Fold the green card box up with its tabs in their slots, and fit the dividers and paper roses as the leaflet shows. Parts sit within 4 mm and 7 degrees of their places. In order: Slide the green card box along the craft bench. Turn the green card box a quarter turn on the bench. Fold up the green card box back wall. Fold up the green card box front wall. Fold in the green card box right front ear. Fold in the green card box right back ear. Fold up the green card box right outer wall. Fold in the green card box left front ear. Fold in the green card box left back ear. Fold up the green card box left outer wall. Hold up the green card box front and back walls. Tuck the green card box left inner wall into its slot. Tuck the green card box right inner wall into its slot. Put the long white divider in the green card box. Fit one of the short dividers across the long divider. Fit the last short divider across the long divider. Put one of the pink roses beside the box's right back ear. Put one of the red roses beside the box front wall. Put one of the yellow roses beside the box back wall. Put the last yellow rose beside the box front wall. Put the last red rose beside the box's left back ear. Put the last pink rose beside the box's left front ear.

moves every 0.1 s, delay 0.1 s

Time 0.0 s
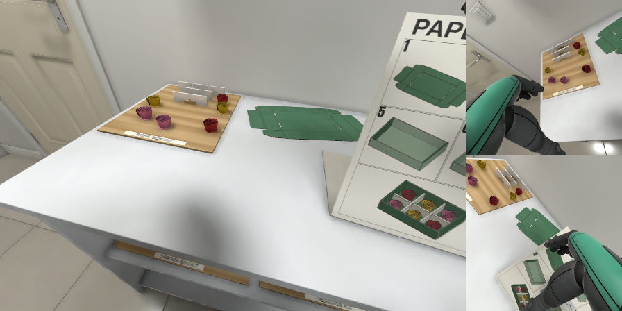C540 R553494283500600500487500599096t515488623i521606624m504606625r487607622l472604602e617505248 L464482284500600500513500401096t515512623i521394624m504394625r487393622l472396602e402486240 E492513

hold
R500496499 L500496498
R500489497501500500500e500491497 L501489497501500500500e501490497
R500481496e501482495 L501481496e500482495
R500475495501500500500e500477496 L501474494501500500500e501477495
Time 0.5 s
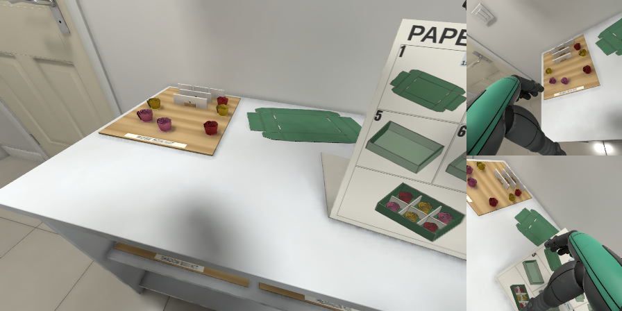C540 R553494284500600501487499599096t515488623i521606624m504606625r487607622l472604602e617506249 L464482284500600501513501401096t515512623i521394624m504394625r487393622l472396602e403487240 E492513

R500473496e498477500 L500472496e504478499
R500476500e498479500 L500476500e503480499
R500480502500500500500e499481499 L499481502500500500500e501481498
R500482501e500482498 L500482501e500482498
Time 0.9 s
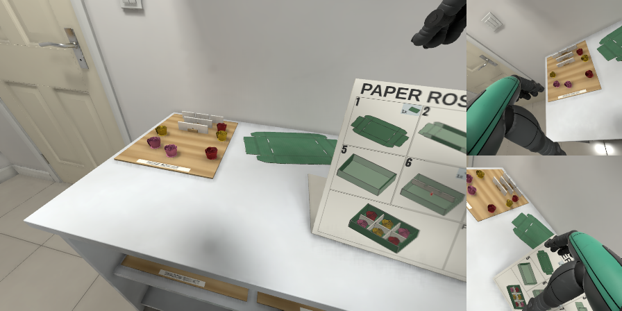C535 R552498291500600501486499599096t515488623i521606624m504606625r487607622l472604602e615510257 L462485290500600501514501401096t515512623i521394624m504394625r487393622l472396602e403492246 E492513

R500480500e500481498 L500480500e501481498
R500479500e499480497 L500480500e502480498
R500481501e499481498 L500481501e502481498
R500482502e499482498 L500482502e502482498
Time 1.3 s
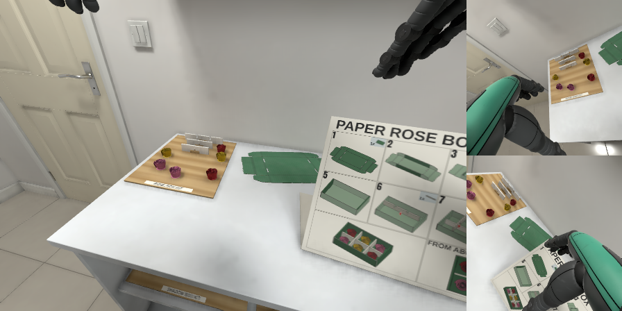C531 R551503298500600501486499599096t515488623i521606624m504606625r487607622l472604602e614516263 L461491297500600502514501401096t515512623i521394624m504394625r487393622l472396602e402498251 E492513

R500483502499500500500e499482498 L499483503499500500500e502483499
R500487502e501484496 L499487503e500484498
R499494502e502490496 L500494503e498491498
R500500502 L500500502
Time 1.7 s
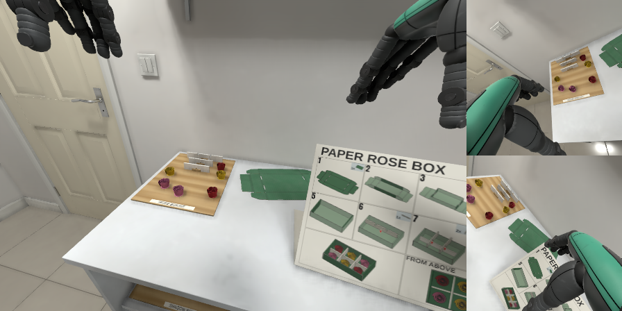C528 R550510305500600500485500599096t515488623i521606624m504606625r487607622l472604602e613522269 L460497305500600500514500401096t515512623i521394624m504394625r487393622l472396602e402504257 E492513

R500501502 L499502502
hold
R500498499500500500500 L500498499500500500500
R500498498
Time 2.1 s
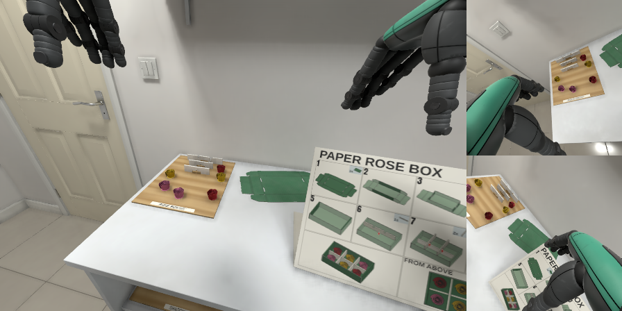C528 R550511306500600500485500599096t515488623i521606624m504606625r487607622l472604602e613521268 L460499306500600500514500401096t515512623i521394624m504394625r487393622l472396602e402504257 E492513

B500501497
B501503488
B502507475
B503511462
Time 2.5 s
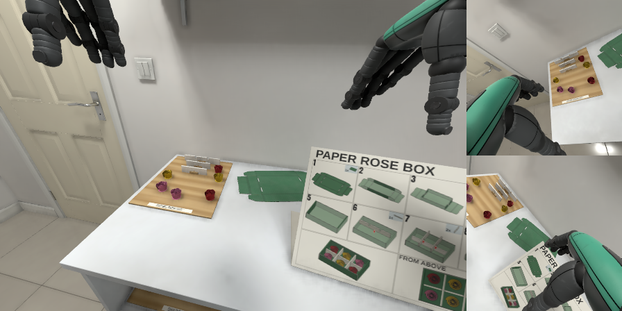C528 R550510306500600500485500599096t515488623i521606624m504606625r487607622l472604602e613521270 L460498305500600500514500401096t515512623i521394624m504394625r487393622l472396602e401504256 E492513

L499499500 B504514451
B504517441
B505519434
B506520429
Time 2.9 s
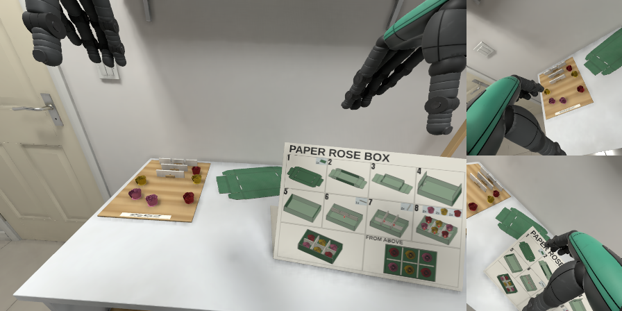C528 R550510306500600500485500599096t515488623i521606624m504606625r487607622l472604602e612521272 L460498306500600500514500401096t515512623i521394624m504394625r487393622l472396602e401504254 E492513

B506520426
B506520425
B506520428
B506519434
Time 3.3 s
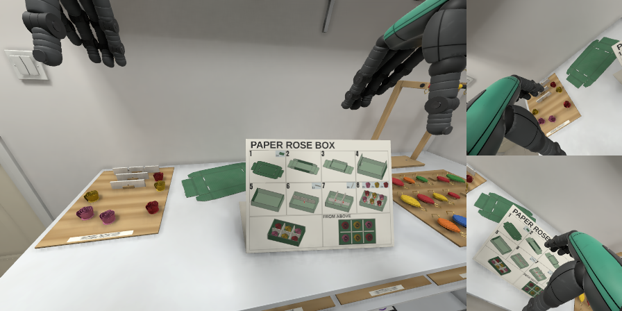C528 R550510306500600500485500599096t515488623i521606624m504606625r487607622l472604602e612521272 L460498306500600500514500401096t515512623i521394624m504394625r487393622l472396602e401504254 E492513

B505517442
B504514451
B503510462
B502507475
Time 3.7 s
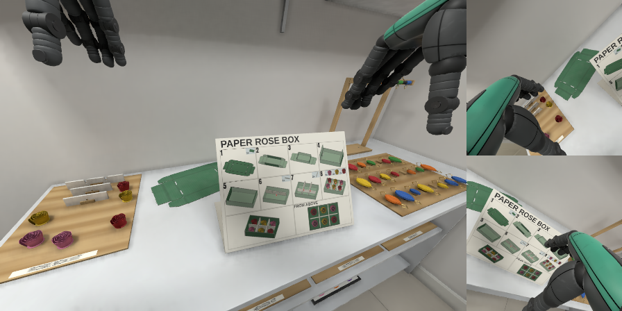C528 R550510306500600500485500599096t515488623i521606624m504606625r487607622l472604602e613521270 L460498306500600500514500401096t515512623i521394624m504394625r487393622l472396602e402504255 E492513

B500503488
hold
hold
hold
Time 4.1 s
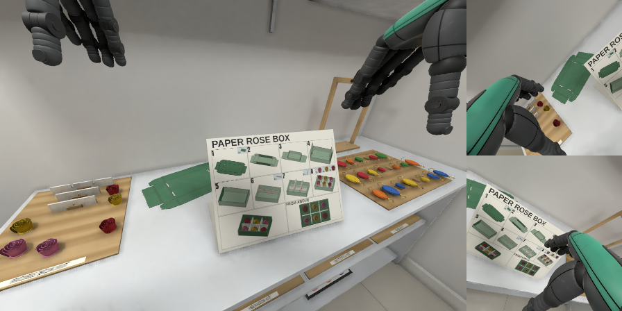C528 R550510306500600500485500599096t515488623i521606624m504606625r487607622l472604602e613521269 L460498306500600500514500401096t515512623i521394624m504394625r487393622l472396602e402504257 E492513

hold
hold
hold
hold
hold
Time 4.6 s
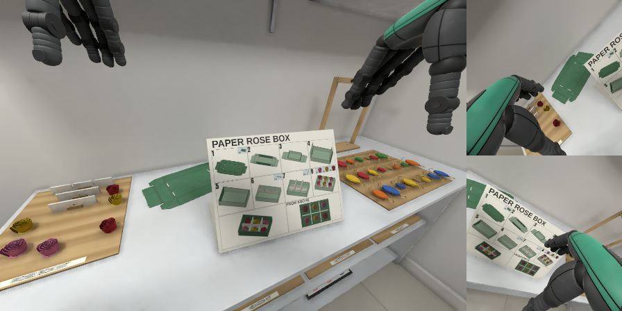C528 R550510306500600500485500599096t515488623i521606624m504606625r487607622l472604602e613521269 L460498306500600500514500401096t515512623i521394624m504394625r487393622l472396602e402504257 E492513

Li499500500m500513500r500505501
Li497500500m500539491r500528499l501515506
Li495500500m501556468r501560477l505546502
Li495500500m502545454r502558452l507563477
Lm502521461r505532448l506546454
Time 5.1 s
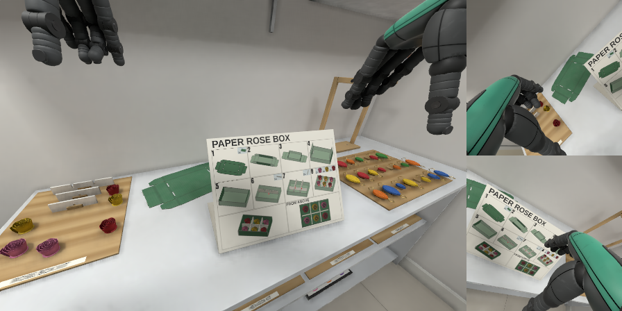C528 R550510306500600500485500599096t515488623i521606624m504606625r487607622l472604602e613521269 L460498306500600500514500401082t515512623i518395624m504435614r485428618l473416609e402504257 E492513

Lm501505480r502507472l504517459
Ll501500481
Lr500500498l500498495
Lr500499496l500499497
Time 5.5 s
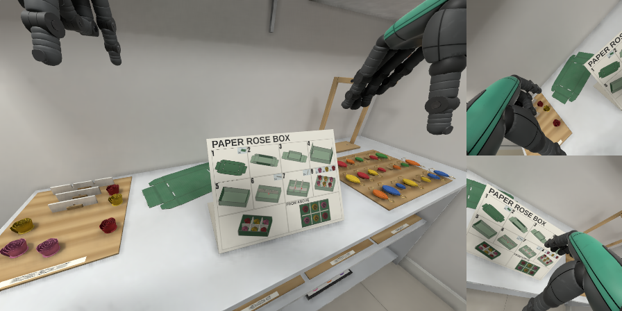C528 R550510306500600500485500599096t515488623i521606624m504606625r487607622l472604602e613521269 L460498306500600500514500401072t515512623i515395624m506456575r490460570l479462563e402503257 E492513

hold
hold
hold
L498514510t500497501i500502501e493501494
